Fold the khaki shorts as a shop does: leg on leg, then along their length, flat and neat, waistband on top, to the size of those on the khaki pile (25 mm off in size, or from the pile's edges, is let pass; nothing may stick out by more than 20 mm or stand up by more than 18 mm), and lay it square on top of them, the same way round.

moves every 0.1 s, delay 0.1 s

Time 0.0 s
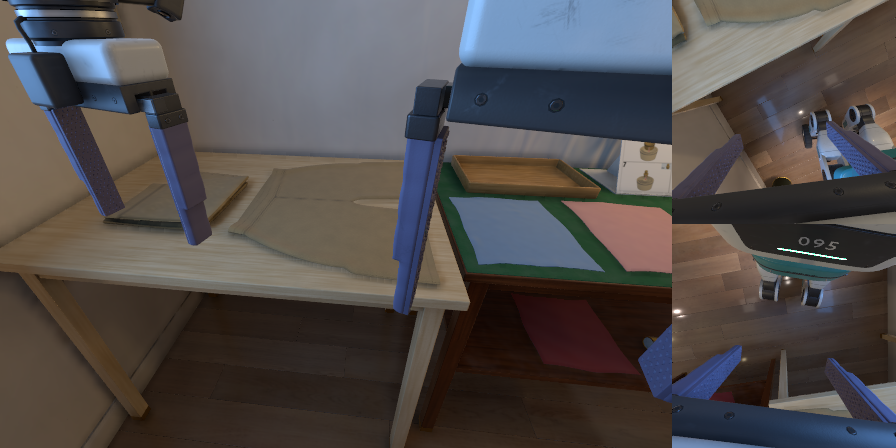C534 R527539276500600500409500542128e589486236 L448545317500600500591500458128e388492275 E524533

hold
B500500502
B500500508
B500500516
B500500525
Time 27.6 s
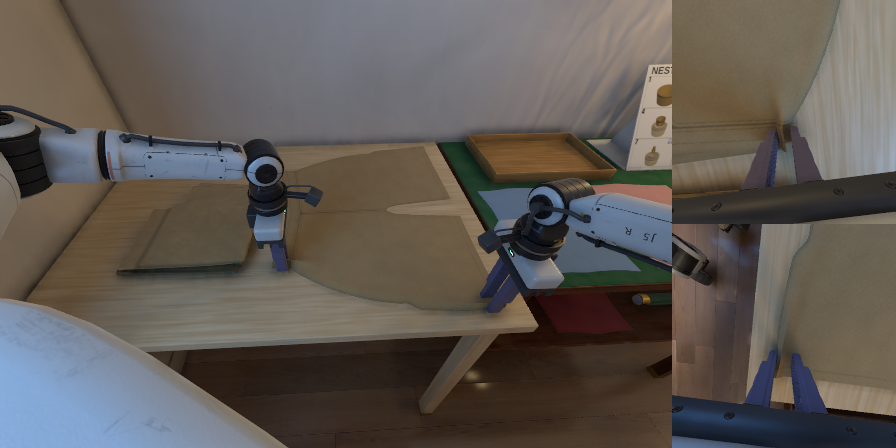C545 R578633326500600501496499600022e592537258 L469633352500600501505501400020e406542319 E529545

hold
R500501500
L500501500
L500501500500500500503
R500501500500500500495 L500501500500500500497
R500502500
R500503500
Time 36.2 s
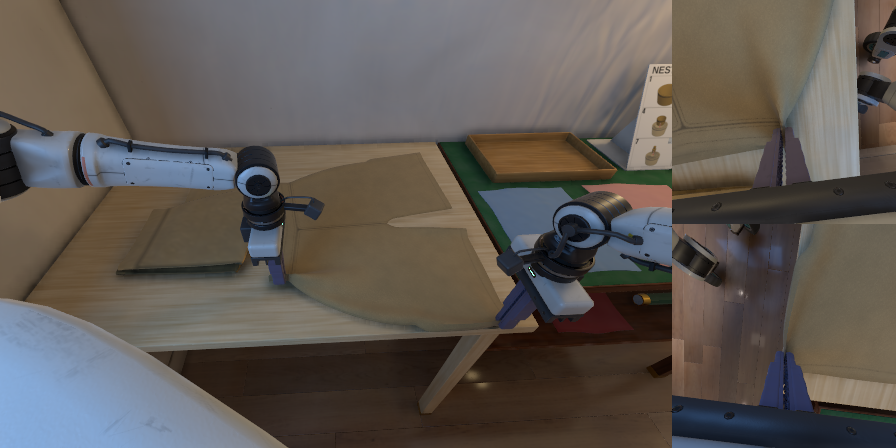C545 R578629312500600501495499600003e603529249 L470629338500600500505500400005e401541316 E529545

R501499486 L500500487
R500500491 L500500491
R500501495 L500500495
hold
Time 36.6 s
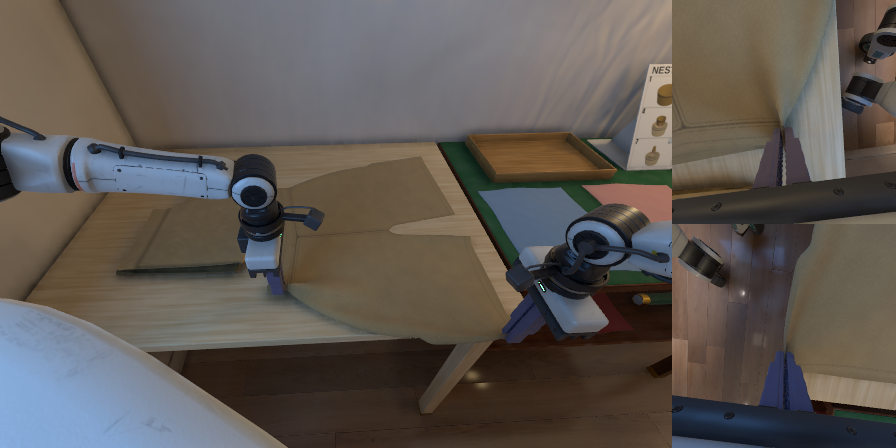C545 R578629307500600501495499600003e606527245 L470629332500600499505499400005e400542316 E529545

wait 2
R500500500
R500500499 L500500499
R500499496 L501500497500501500500
R501499493 L501500494
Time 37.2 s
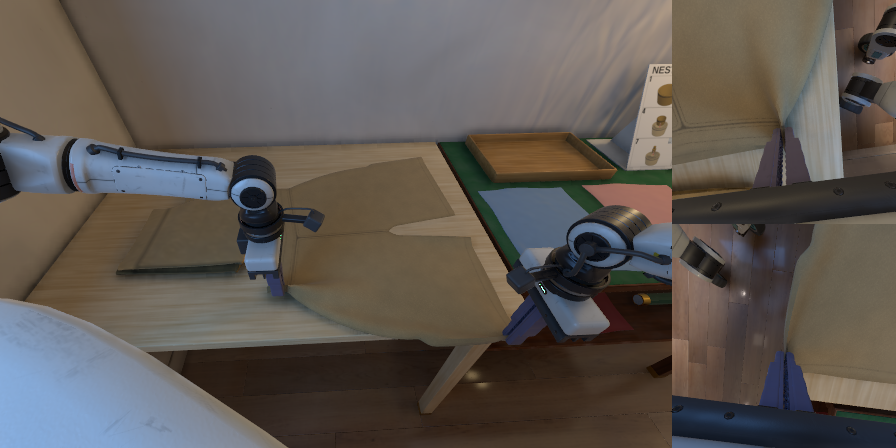C545 R578629306500600500495500600003e607527245 L470629331500600499505499400005e400542315 E529545

R500499489500501500500 L500499491
R500498486 L500499489
R500498484499501499500 L500499488500501500500
R501499483 L501499487
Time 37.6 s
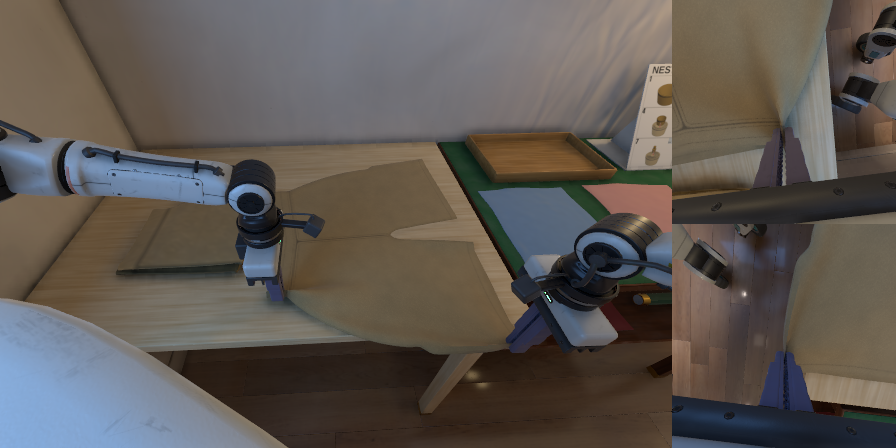C545 R578628302500600501496499600003e609526242 L471629328500600500504500400005e400542315 E529545

R500498483e505492492 L501499487500501500500
R500498484500501500500 L500499487
R500498484 L500500487500501500500
R500498483499501500500 L500500487
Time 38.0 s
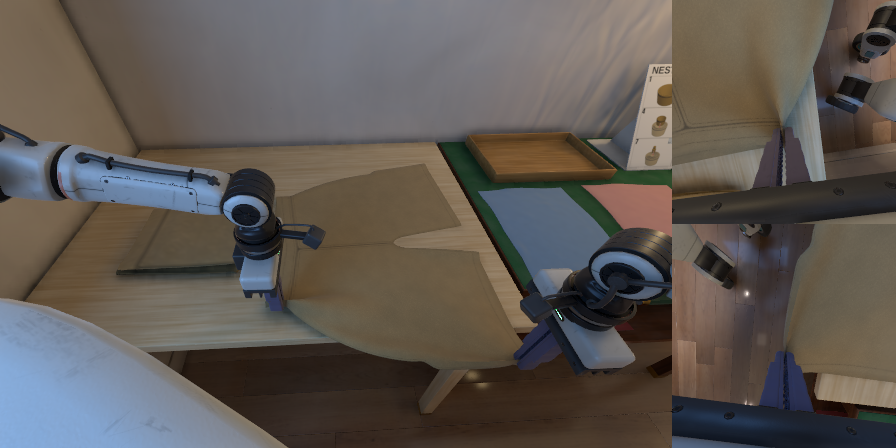C545 R578628294500600500497500600003e611523238 L471629322500600500502500400005e399542315 E529545

R500498483 L501499487500501500500
R500499483 L501499487
R500498483500501500500e510504485 L500499487500501500500
R501498483e510507485 L500499487
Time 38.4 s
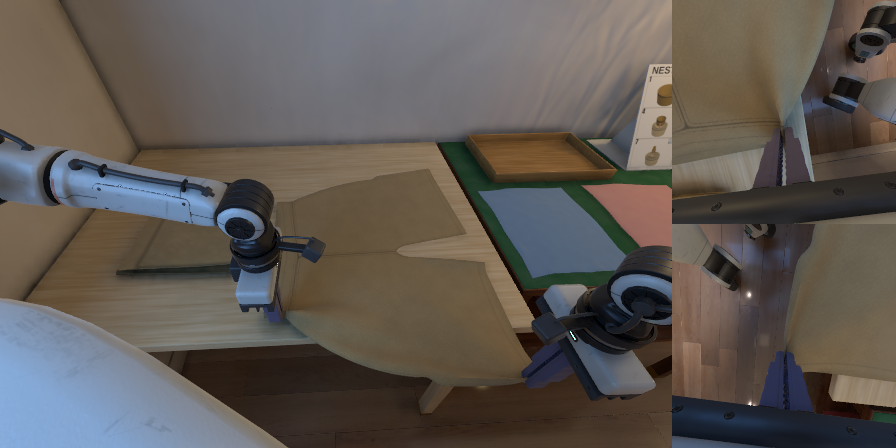C545 R578627287500600500498500600003e614521234 L471628317500600500501500400005e399542314 E529545

R501498483499501500500 L501498487500501500500
R500498485 L501499488
R500499486 L500500489499501500500
R500499488500501500500 L500500491
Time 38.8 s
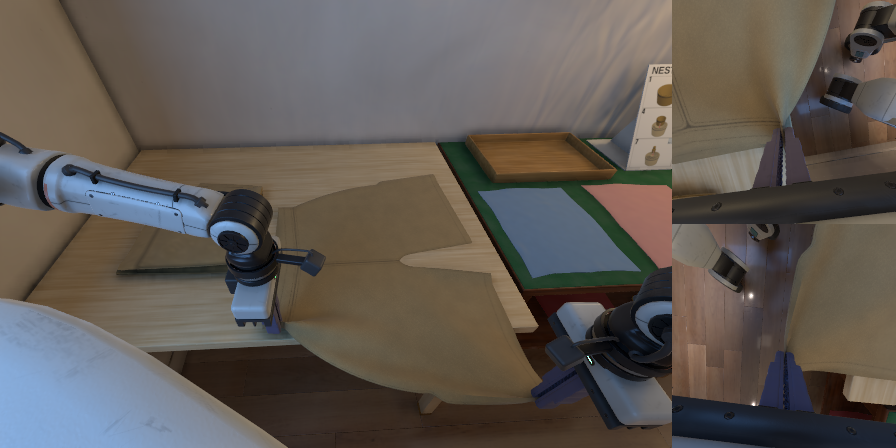C545 R578626280500600500500500600003e618523228 L471628311500600500500500400005e398543314 E529545

R500499491 L500499493
R500499494 L500499495
Le502498501
L500500500
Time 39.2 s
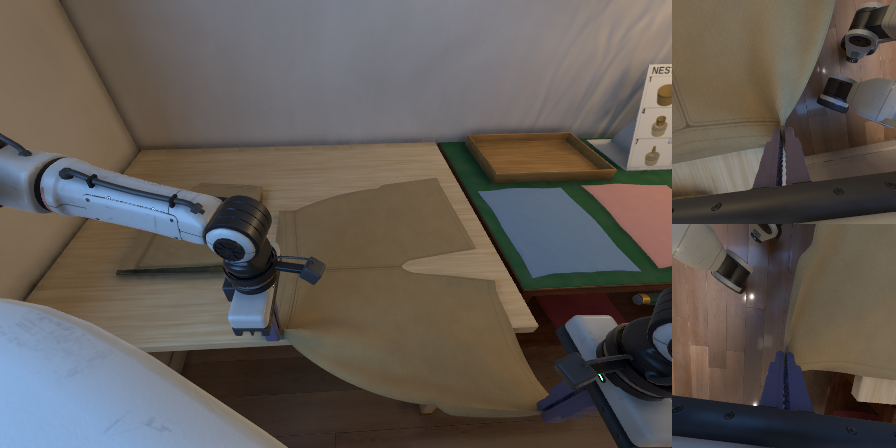C545 R578626276500600500501500600003e619522225 L471628308500600500499500400005e398543314 E529545

hold
hold
hold
R500497501 L500498501501500500500
R500492502 L500496501
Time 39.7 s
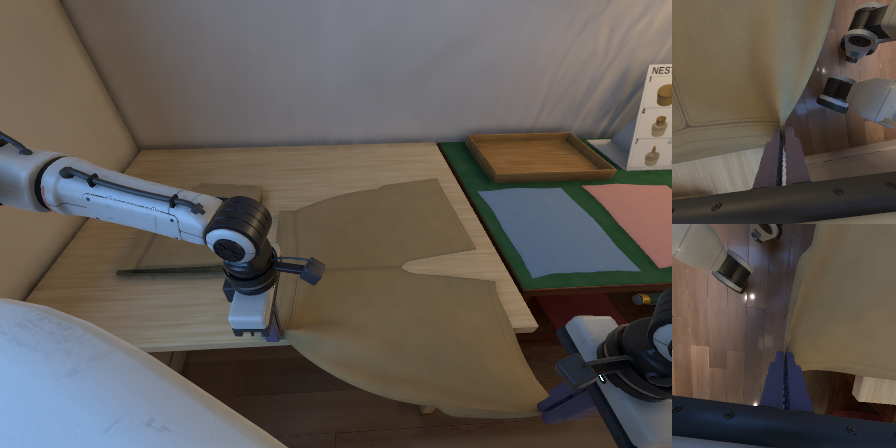C545 R578626276500600500501500600003e619522225 L471628308500600499499499400005e399542314 E529545

R500487504500499500500 L500494502
R500483506 L500491503
R500479509 L500489504
R499476511 L499488504
